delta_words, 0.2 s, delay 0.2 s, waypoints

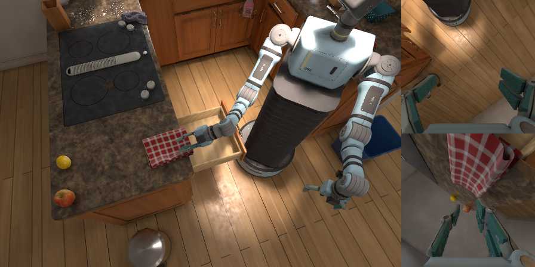R -89 928 401, -86 51 -11, 42 56 -71, 35. L 498 943 164, 0 100 0, 89 0 -45, 120. Camera 1970, 0 90 44, 100 0 0

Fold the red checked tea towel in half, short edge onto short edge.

R right 21 down 11 away 16 tipaway 7 ccw 4 tipleft 4 L right 0 tipaway 0
